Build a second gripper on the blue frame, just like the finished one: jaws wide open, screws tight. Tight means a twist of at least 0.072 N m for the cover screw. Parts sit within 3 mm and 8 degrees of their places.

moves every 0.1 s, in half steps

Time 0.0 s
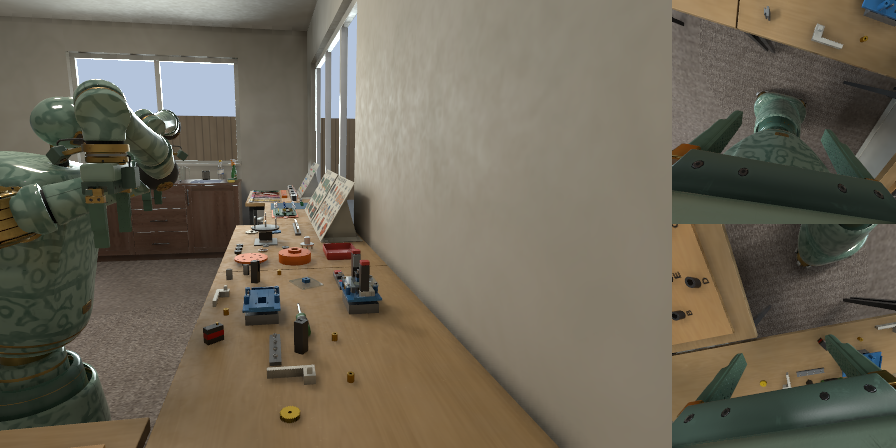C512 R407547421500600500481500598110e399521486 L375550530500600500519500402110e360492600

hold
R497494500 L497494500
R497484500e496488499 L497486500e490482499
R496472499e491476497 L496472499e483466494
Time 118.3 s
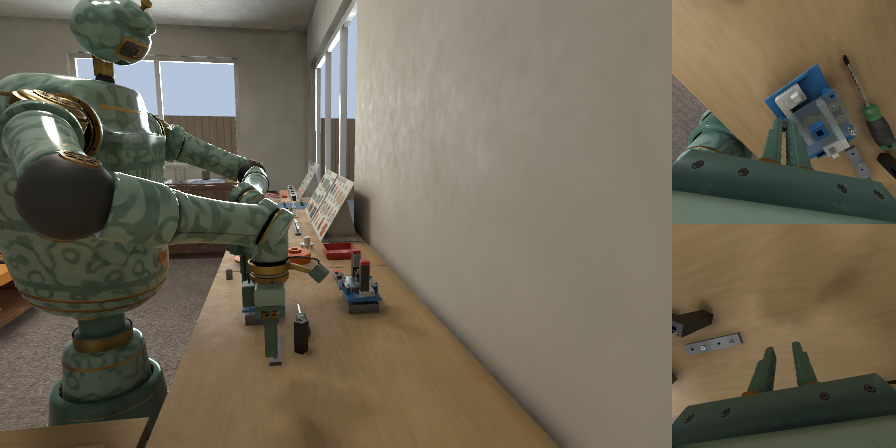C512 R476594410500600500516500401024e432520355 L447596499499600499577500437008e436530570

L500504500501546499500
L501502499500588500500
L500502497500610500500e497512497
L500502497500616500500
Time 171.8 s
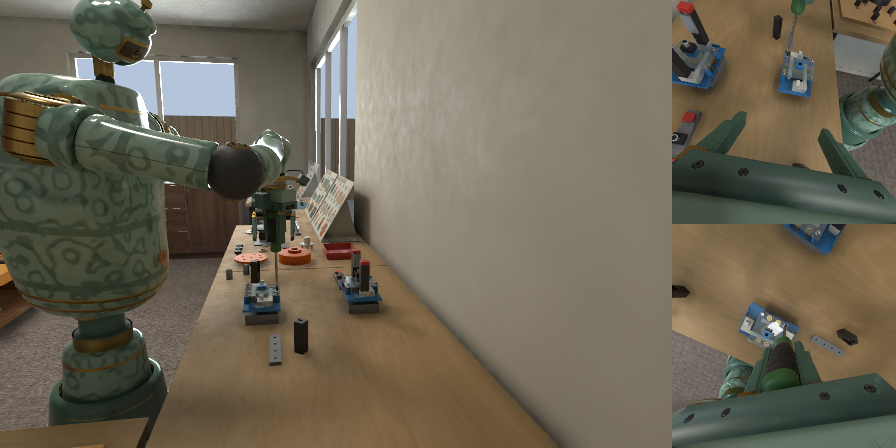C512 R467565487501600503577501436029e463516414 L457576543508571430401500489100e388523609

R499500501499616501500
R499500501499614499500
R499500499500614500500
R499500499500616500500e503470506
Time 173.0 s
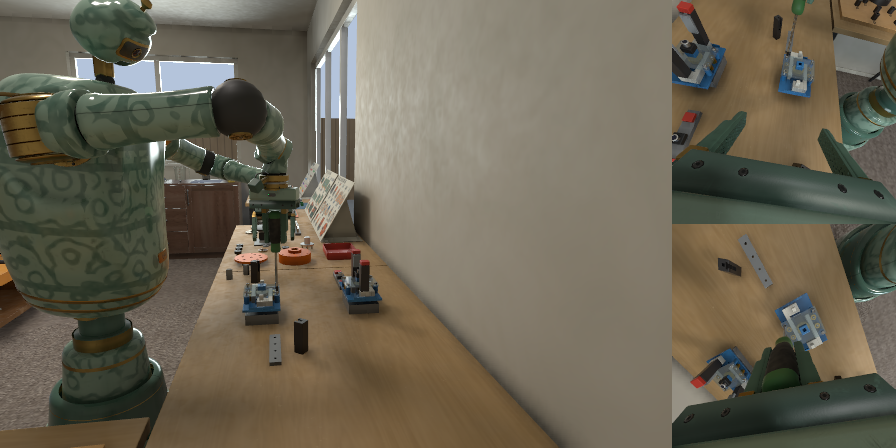C512 R467565487501600498401501512029e464491418 L457576543508571430401500489100e388523609

R499500499500614500500
R499500499500616500500
R499500499500616500500
R499500499500614500500
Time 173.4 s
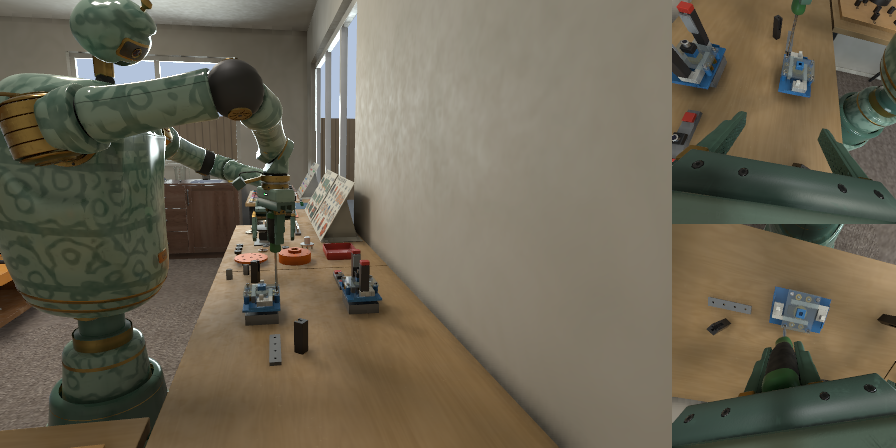C512 R467565487499600499453500588029e462483420 L457576543508571430401500489100e388523609

R497502500500614500500
R497502500500616500500
R497502500500616500500
R497502500500614500500
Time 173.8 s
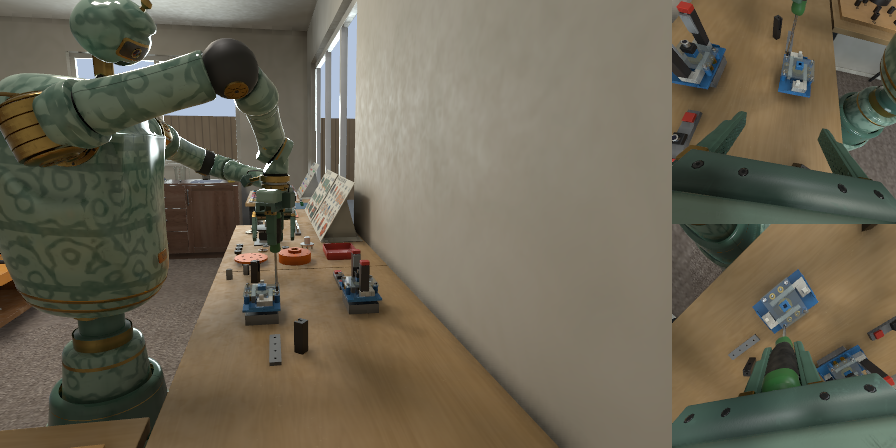C512 R467565487498600500526500597029e459475423 L457576543508571430401500489100e388523609

R497502500499614501500
R497502500499616501500
R497502500500616500500e469450543
R496502499499606501500e444430577
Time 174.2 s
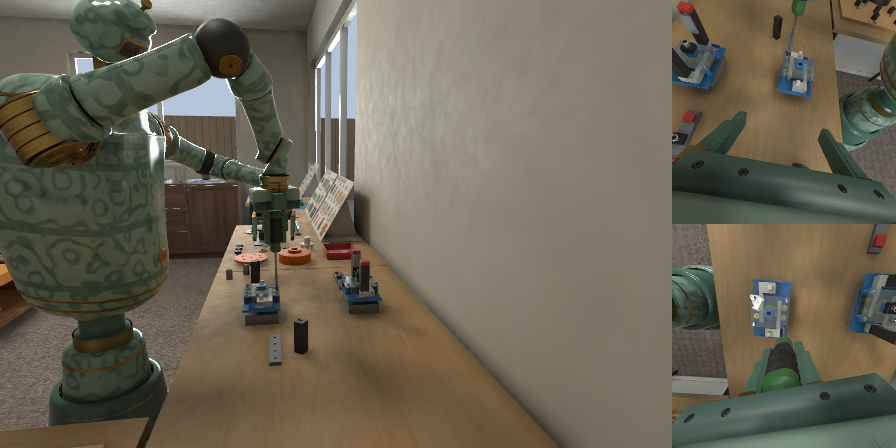C512 R467565487499600502590500544029e454465430 L457576543508571430401500489100e388523609

R499502499497566500500
R500502500496526499500
R500502497499504499500
hold
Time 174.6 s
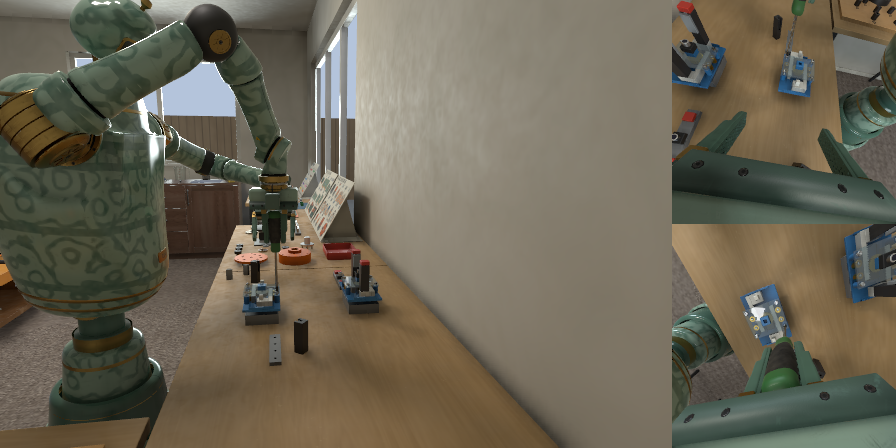C512 R467565487500600502600500504029e448459438 L457576543508571430401500489100e387523609

hold
R499494499497470500500
R499486499497440500500e511508483
R499486499497412500500
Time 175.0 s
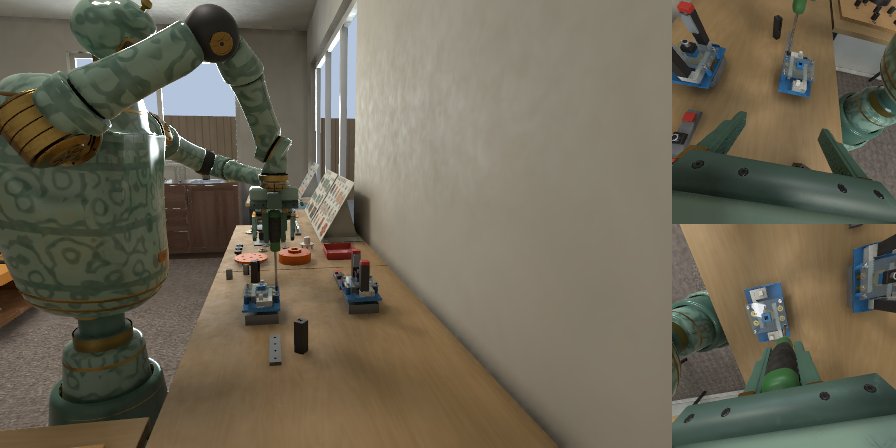C512 R467564487499600502597500525029e450459435 L457576543508571430401500489100e387523609

R497490500500392500500e535542456
R500496500500382500500e541556447
R503498500500382500500
R501498501500382500500
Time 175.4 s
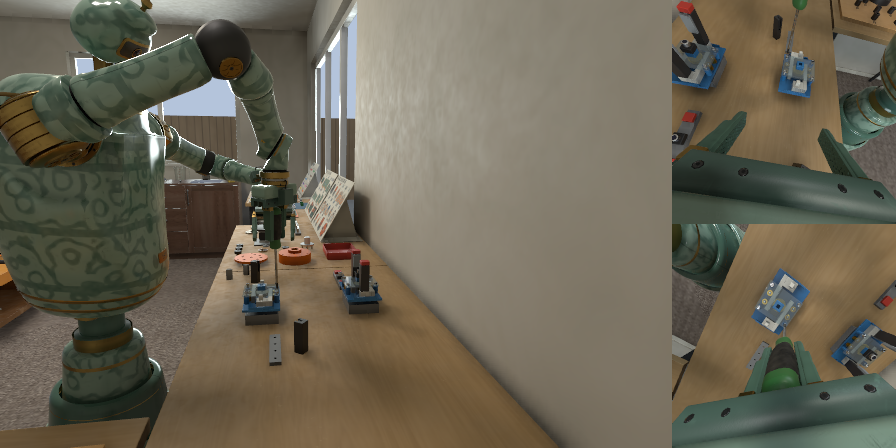C512 R467563487498600500547501588029e457469426 L457576543508571430401500489100e388523609

R500498500500382500500
R500500500500382500500
R501500499500382500500
R500500500500380500500
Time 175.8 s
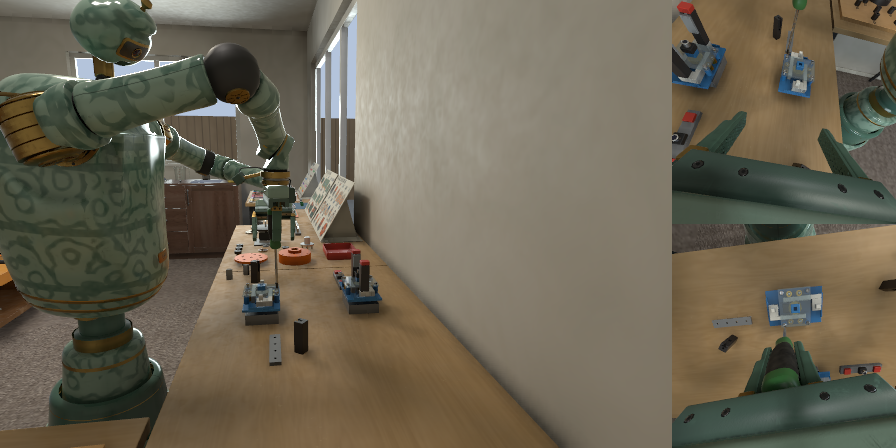C512 R467563487498600499472501596029e461479421 L457576543508571430401500489100e387523609

R500500500500380500500
R499500499499382499500
R499498499499382499500
R497498500500382500500
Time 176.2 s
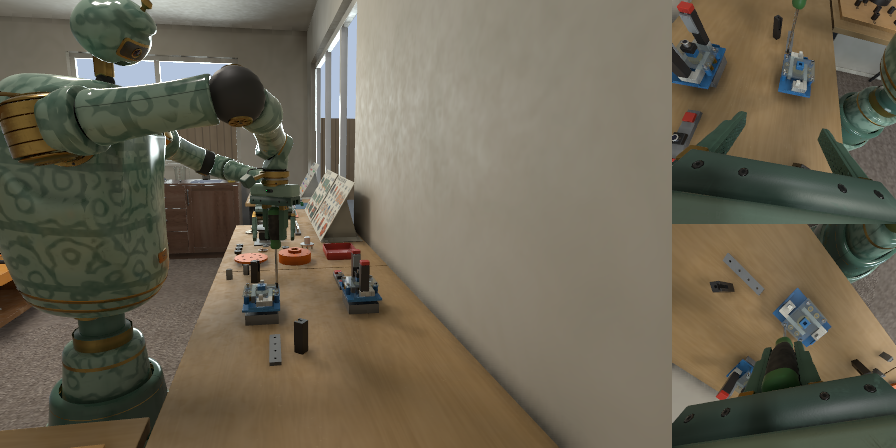C512 R467563487500600498408501539029e463488418 L457576543508571430401500489100e388523609

R499500501499382501500
R499500501500380500500
R500500500500380500500
R499502499500382500500
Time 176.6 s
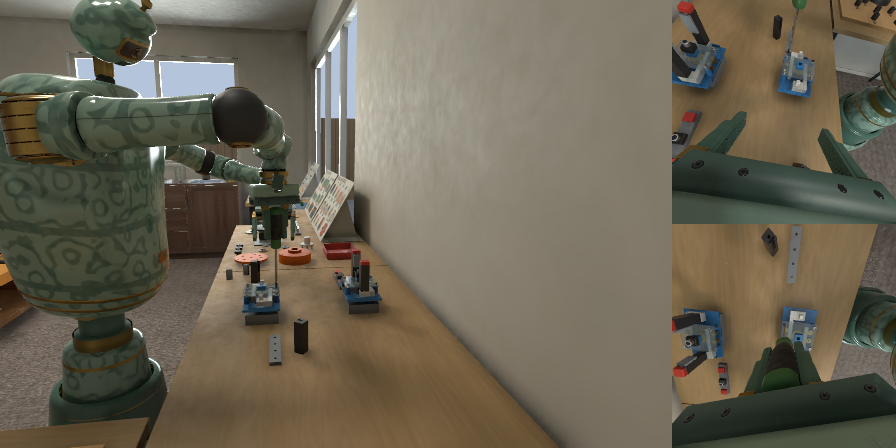C512 R467563487502600499417500444029e464496416 L457576543508571430401500489100e388523609

R499502499500382500500
R499500499500380500500
R497498500500382500500
R497498500501382499500
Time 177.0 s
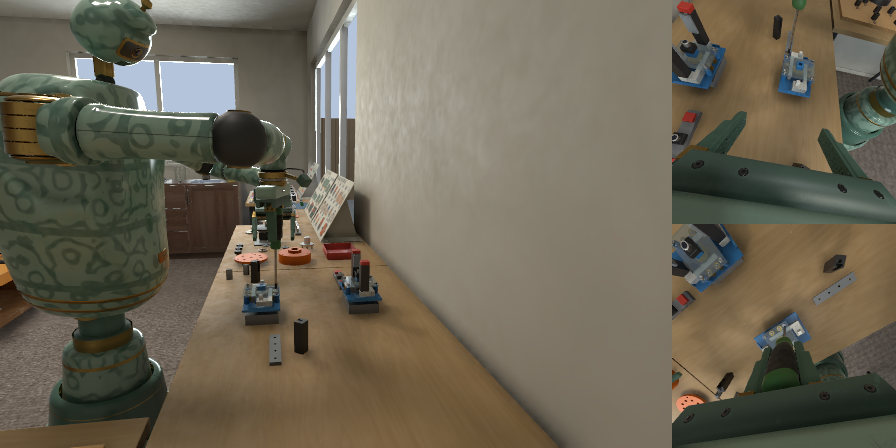C512 R467563487502600500490500400029e464505415 L457576543508571430401500489100e388523609

R499500499501380499500
R499500499500380500500
R497500500500382500500
R499500501500382500500
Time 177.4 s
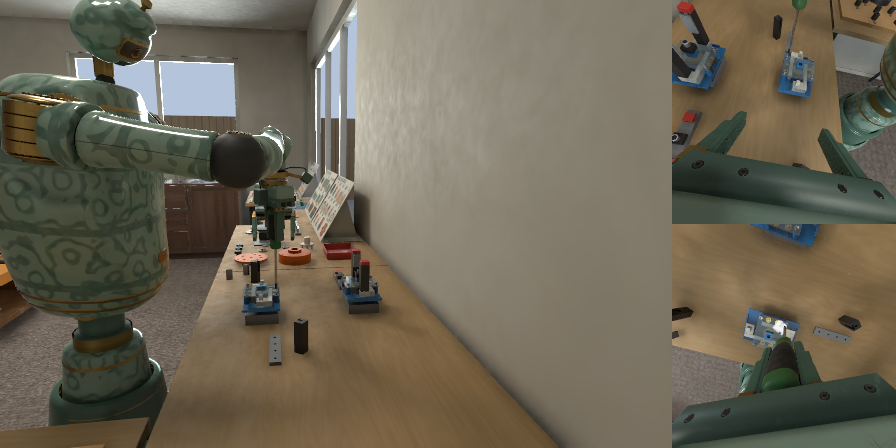C512 R467563487501600502571501429029e463513414 L457576543508571430401500489100e388523609

R497500500500380500500
R499500499500380500500
R499502499500390500500e490540507
R500502500500430500500
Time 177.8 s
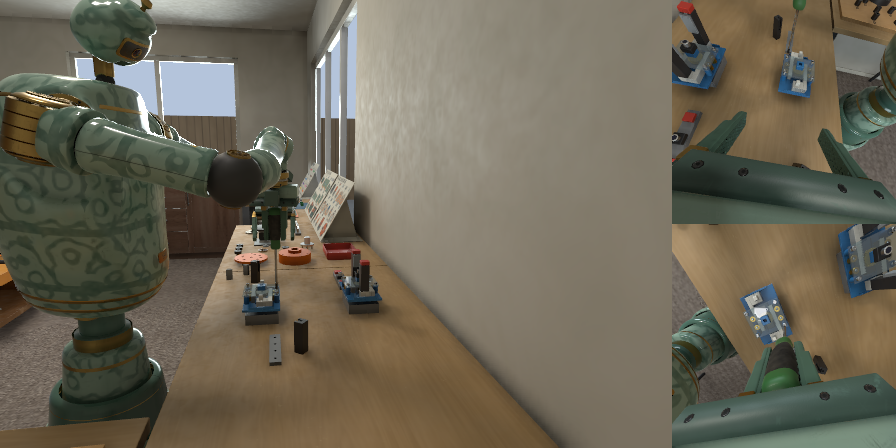C512 R467563487499600502600501507029e461521415 L457576543508571430401500489100e388523609

hold
hold
hold
hold
R497498500501500499500
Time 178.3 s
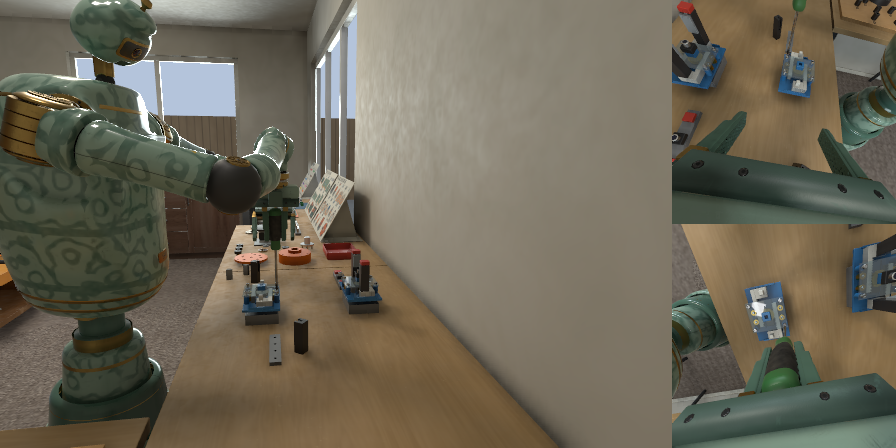C512 R467563487499600502598501519029e461523415 L457576543508571430401500489100e388523609

R499500501503500500500
R500508500
R500514500501510501500
R500510500500548500500
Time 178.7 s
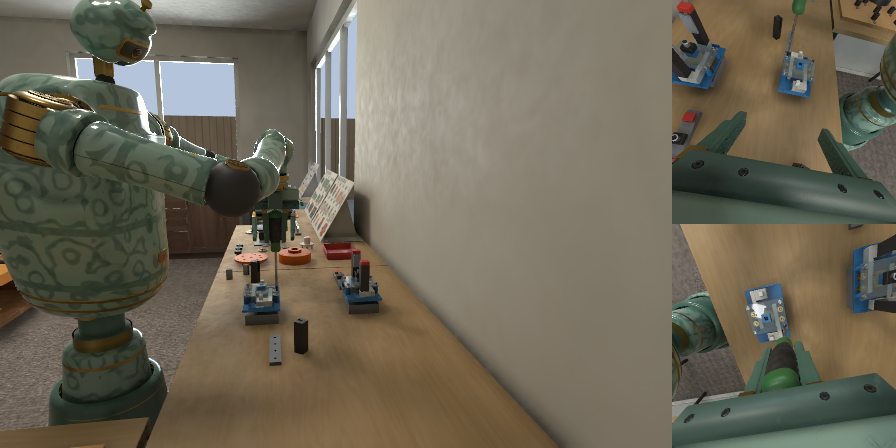C512 R467565487499600503599501516029e461524415 L457576543508571430401500489100e388523609

R500502500500588500500
R500500500500610500500
R497500500500614500500e507470496
R497500500500612500500
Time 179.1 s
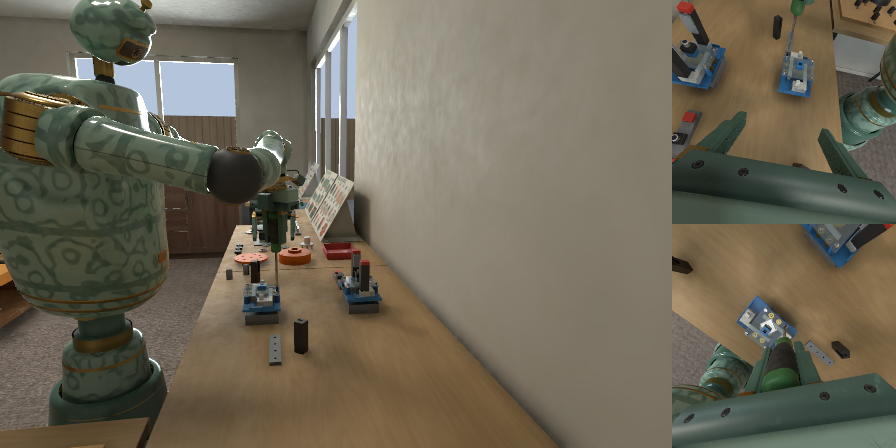C512 R467565487501600503584501446029e462518413 L457576543508571430401500489100e388523609

R499500501500612500500
R499502501500614500500
R499502501500614500500
R499500501500612500500
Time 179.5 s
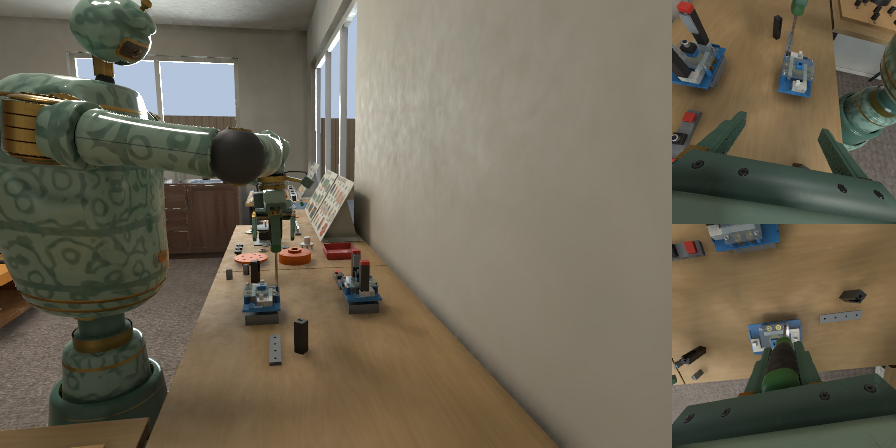C512 R467565487504600501516501401029e464510414 L457576543508571430401500489100e388523609

R500500500500612500500
R500500500500614500500e501470507
R499500499500614500500
R497502500501612499500
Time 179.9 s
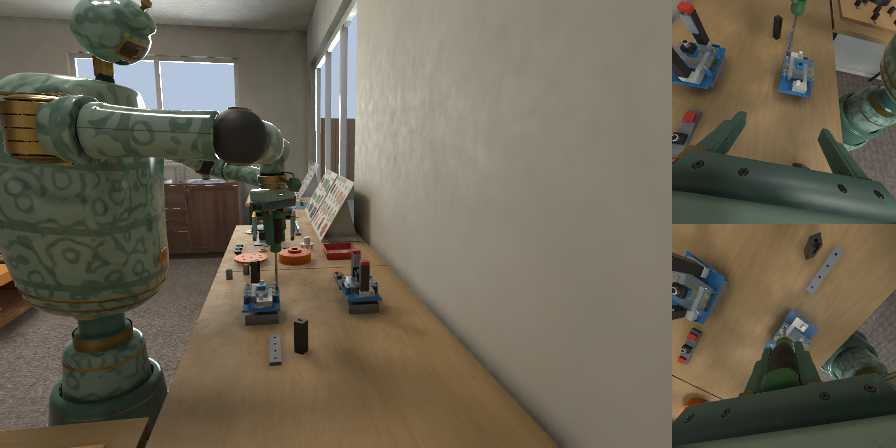C512 R467565487503600498437501422029e464502416 L457576543508571430401500489100e388523609

R499502499501612499500
R499500499501614501500
R500500500501614501500
R500500500500612500500
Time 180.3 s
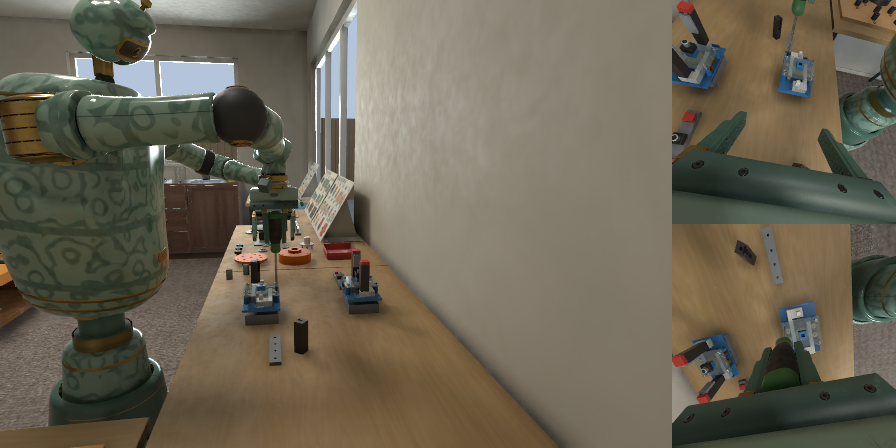C512 R467565487502600497401501484029e464494418 L457576543508571430401500489100e388523609

R499500501500612500500
R497500500500612500500
R499500499500614500500
R499500499500614500500
